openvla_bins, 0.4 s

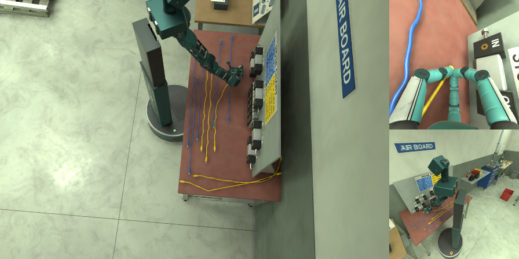R 354 -466 2356, 57 -47 68, 82 25 -51, 1, tips 0 -12 149, 4 2 146, -9 5 149. Base. Camera 2122, 3 -30 -95

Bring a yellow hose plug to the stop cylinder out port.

127 129 127 128 128 128 37 128 121 132 138 133 133 118 133 133 128 128 128
